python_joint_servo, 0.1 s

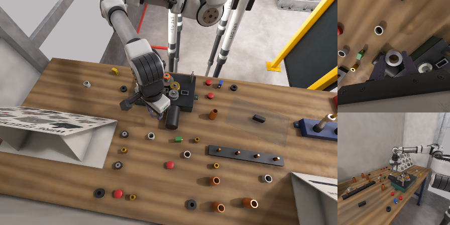R joints 77 106 -87 114 -75 86 71, 665 -143 93, 1 0 -100, -56 -83 -1, 39. Torso joints 590. Base. Camera 911 -53 609, -44 -7 -90, -16 99 0
arm.servo_j([1.344, 1.845, -1.522, 1.981, -1.306, 1.492, 1.232])
arm.gripper.move(0.039)
torso.move(0.590)
base.move(0.000, 0.000, 0.000)

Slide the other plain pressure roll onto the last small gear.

arm.servo_j([1.487, 1.847, -1.471, 2.116, -1.284, 1.505, 1.135])
arm.gripper.move(0.029)
